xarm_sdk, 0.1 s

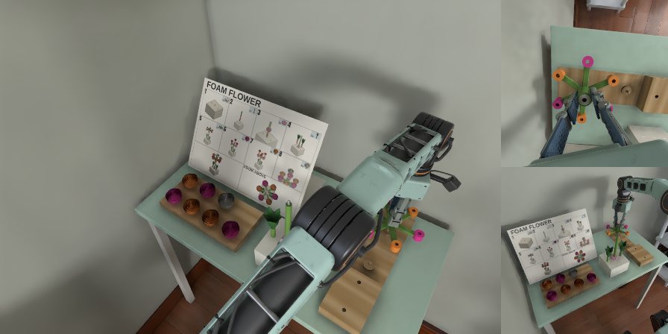R 697 -124 89, 0 0 -100, -94 -34 0, 29. Base. Camera 84 -157 842, 53 43 -73, 58 -81 -6
arm.set_servo_cartesian([697.0, -123.8, 89.1, 180.0, 0.1, -69.9])
arm.set_gripper_position(176)
base.move(0.0, 0.0, 0.0)

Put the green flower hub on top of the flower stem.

arm.set_servo_cartesian([684.5, -116.2, 133.4, 179.9, 0.2, -69.9])
arm.set_gripper_position(0)
base.move(0.1, 0.1, 0.0)
